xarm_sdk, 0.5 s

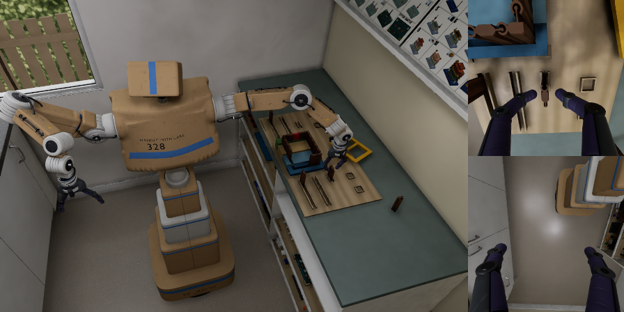R 255 -381 269, 0 0 -100, 0 100 0, 126, tips 0 -74 146, 0 74 147. L 205 743 87, 0 0 -100, 1 100 0, 30, tips 0 24 146, 0 -23 146. Base. Camera 1192 -23 1390, -67 18 -72, 27 96 -1
right.set_servo_cartesian([254.8, -380.7, 268.6, 180.0, -0.1, 180.0])
right.set_gripper_position(850)
right.move_thumb(0.0, -74.4, 146.1)
right.move_index(0.0, 73.6, 146.7)
left.set_servo_cartesian([205.5, 743.1, 87.4, 179.9, -0.2, 179.2])
left.set_gripper_position(200)
left.move_thumb(0.0, 23.6, 145.7)
left.move_index(0.0, -22.7, 146.4)
base.move(0.0, 0.0, 0.0)

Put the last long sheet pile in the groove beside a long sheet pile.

right.set_servo_cartesian([255.0, -380.7, 268.6, 180.0, -0.1, 180.0])
left.set_servo_cartesian([205.7, 743.1, 85.9, 179.9, -0.1, 179.2])
left.set_gripper_position(145)
left.move_thumb(0.0, 19.6, 145.6)
left.move_index(0.0, -18.7, 146.4)
